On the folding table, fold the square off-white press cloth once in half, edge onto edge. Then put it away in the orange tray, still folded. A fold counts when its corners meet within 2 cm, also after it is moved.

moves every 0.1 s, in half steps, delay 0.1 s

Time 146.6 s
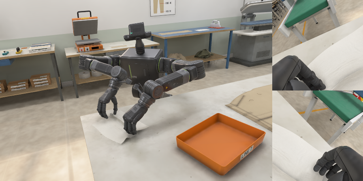C523 R458630482506599490426498433040t515519624i521574625m504574625r487575621l472576609e418578560 L485634450488599507580506560000t515463625i522450626m504449626r487453622l473452609e574583506

R500514502
R500512500
R500510500
R500510502
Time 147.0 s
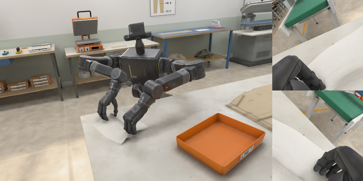C523 R458634482506599490426498433040t515519624i521574625m504574625r487575621l472576609e417580560 L485634450488599507580506560000t515463625i522450626m504449626r487453622l473452609e574583506

R500508502
R500510502
R500510502500500500500
hold
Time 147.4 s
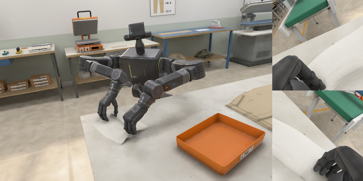C523 R458634482507599489426497433040t515519624i521574625m504574625r487575621l472576609e417580560 L485634450488599506580506560000t515463625i522450626m504449626r487453622l473452609e574583506

Rt501500501m499499501
hold
Rt501502501i500497500m500498501r500497500l500497500
R501510504502500500500t500505500i500495500m500495500r500495500l500495500
R503512505504500501500t500506500i500495500
R503512505t500506500i500495500m500495500r500495500l500495500
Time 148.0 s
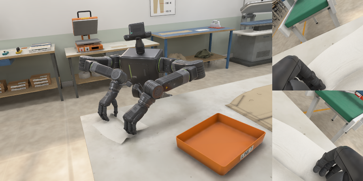C523 R459634482507599490426498432035t515521625i521570625m504571625r487571621l472573609e417580560 L485634450488599506580506560000t515463625i522450626m504449626r487453622l473452609e574583506

R503510505t500506500i500495500m500496500r500495500l500495500
R503510507t500506499i500495500m500496500r500495500l500495500
R503510507t500506499i500495500m500496500r500495500l501494500
R503510505t500506500i500495500m500496501r500495500l501494500
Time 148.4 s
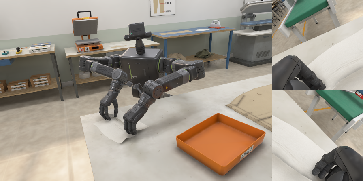C523 R460634483507599491426498432024t515526624i521564625m504566625r487565621l472567609e418580560 L485634450488599506580506559000t515463625i522450626m504449626r487453622l473452609e573583506

R503510505i500495500m500496501r500495500l500494500
R505510507502500502500t500504500i500495500m500496501r500495500l500495500
R505510507t500506500i500494500m500495500r500495500l500495500
R505510507t500506500i500494500m500495500r500495500l500494500
